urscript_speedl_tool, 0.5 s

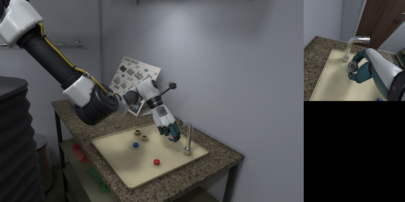R 111 441 770, 32 94 12, 36 0 -93, 34, tips 15 22 124, 23 71 125, 6 71 125, -10 42 56, -22 42 51. Base. Camera 512, 2 36 93, 100 -5 0

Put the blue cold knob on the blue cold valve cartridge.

speedl(in_tool([-0.019, -0.112, -0.082, 0.12, 0.01, -0.34]), a=5)
rq_move(203)
set_thumb([0.000, 0.000, 0.000])
set_index([0.000, 0.000, 0.000])
set_middle([0.000, 0.000, 0.000])
set_ring([0.000, 0.000, 0.000])
set_little([0.000, 0.000, 0.000])
set_base([0.000, 0.000, 0.000])
